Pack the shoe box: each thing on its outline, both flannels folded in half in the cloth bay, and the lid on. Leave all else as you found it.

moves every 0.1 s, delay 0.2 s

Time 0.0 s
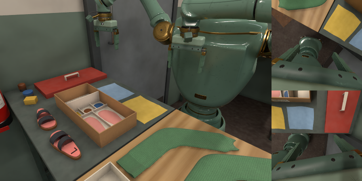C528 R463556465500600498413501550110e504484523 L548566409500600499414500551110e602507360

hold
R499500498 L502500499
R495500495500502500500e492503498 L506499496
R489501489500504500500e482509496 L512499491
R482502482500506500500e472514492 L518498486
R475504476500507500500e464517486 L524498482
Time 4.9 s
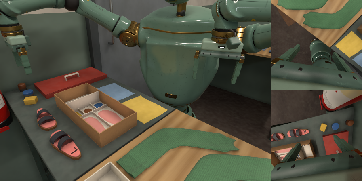C528 R392562403499600499428501570110e426502467 L565563380500600499406500535110e636511364

hold
R500501501500498500500
R499503501500496500494
R498506502500492500500
R497509503500489500492
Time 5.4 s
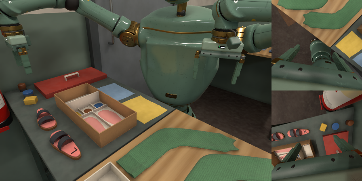C528 R392562403500600499427501568110e426502467 L566563380500600499406500535110e636511364

R496512504500486500500
R495514505500484500495
R495515505500483500500
R495515505500482500494
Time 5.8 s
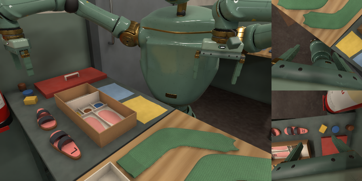C528 R390567404500600499416501555093e423506468 L565563380500600499406500535110e636511364

R495515505500482500500
R495515504499483500494
R495516504500483500500
R495516504500483500494
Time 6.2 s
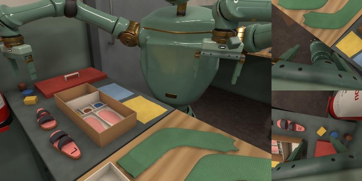C528 R388574406501600498404501528081e421512470 L565563380500600499406500535110e636511364

R495515504500483500500
R495515503499483501495
R496515503500483501500
R496515503500483500494
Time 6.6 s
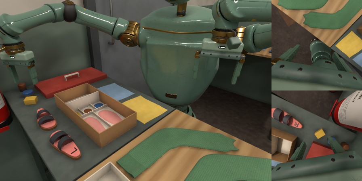C528 R385581408501600499400501503070e419516471 L565563380500600499406500535110e636511364

R496515503500484500500
R496517504500485500500
R497522503499490500500
R498528503
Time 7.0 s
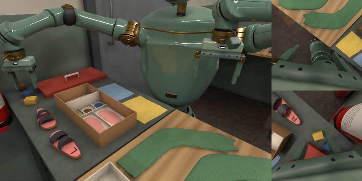C528 R384587409501600499402501482064e418520471 L565563380500600499406500535110e636511364

R499527502
R499521501
R500514500
R500508500
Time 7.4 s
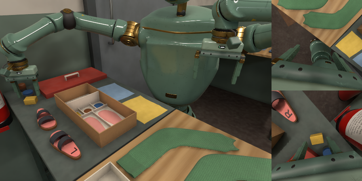C528 R383599410501600499403501476064e417524470 L565563380500600499406500535110e636511364

hold
hold
hold
R500500501500500500474
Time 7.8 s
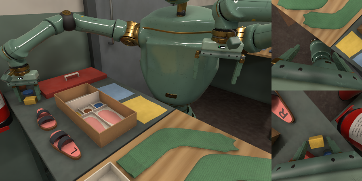C528 R383601410501600498403501476064e417525470 L565563380500600499406500535110e636511364

hold
hold
hold
hold
